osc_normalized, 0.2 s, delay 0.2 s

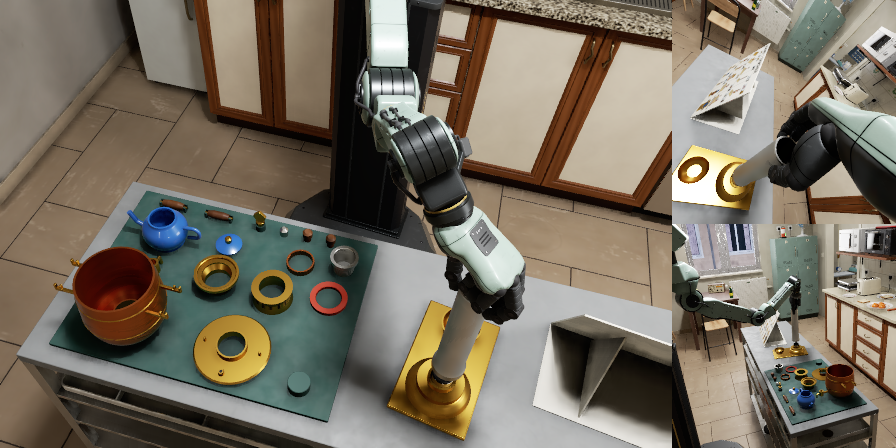R 725 360 333, 0 -1 -100, 34 94 -1, 44, tips 20 24 148, 31 87 149, 8 87 149, -13 51 67. Base. Camera 1274 298 1093, -61 -18 -77, -33 94 4

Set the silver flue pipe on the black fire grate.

[0.000, 0.000, 0.000, 0.000, 0.000, 0.000, 0.49, 0.000, 0.000, 0.000, 0.000, 0.000, 0.000, 0.000, 0.000, 0.000, 0.000, 0.000, 0.000, 0.000, 0.000, 0.000]
